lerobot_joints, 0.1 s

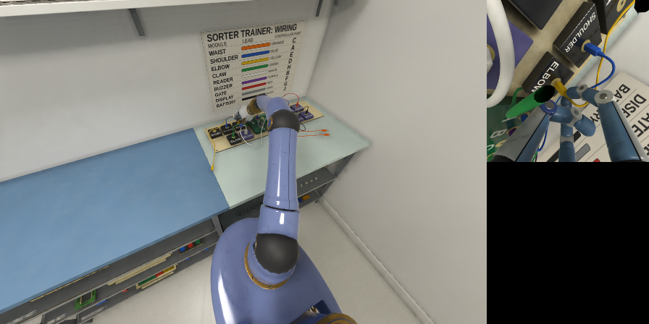R joints 35 58 19 58 24 36 -60, 770 -222 63, 65 20 -73, 71 18 68, 13, tips 0 28 99, 9 2 142, -7 1 142. Torso joints 454. Base. Camera 9 117 654, 57 -28 -77, -44 -90 0
{"j1.pos": 35.3, "j2.pos": 57.8, "j3.pos": 18.8, "j4.pos": 58.3, "j5.pos": 23.6, "j6.pos": 36.2, "j7.pos": -60.3, "grip.pos": 9, "thumb_x.pos": 0.0, "thumb_y.pos": 27.6, "thumb_z.pos": 99.5, "index_x.pos": 8.5, "index_y.pos": 1.6, "index_z.pos": 141.6, "middle_x.pos": -7.5, "middle_y.pos": 1.5, "middle_z.pos": 142.0, "t1.pos": 454.1, "forward.pos": 0.0, "left.pos": 0.0, "turn_left.pos": 0.0}

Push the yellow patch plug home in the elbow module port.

{"j1.pos": 35.3, "j2.pos": 58.4, "j3.pos": 18.8, "j4.pos": 57.8, "j5.pos": 23.6, "j6.pos": 36.1, "j7.pos": -60.4, "grip.pos": 0, "thumb_x.pos": 0.0, "thumb_y.pos": 27.5, "thumb_z.pos": 99.5, "index_x.pos": -3.7, "index_y.pos": -1.4, "index_z.pos": 134.3, "middle_x.pos": 4.5, "middle_y.pos": -2.5, "middle_z.pos": 134.4, "t1.pos": 454.1, "forward.pos": 0.0, "left.pos": 0.0, "turn_left.pos": 0.0}
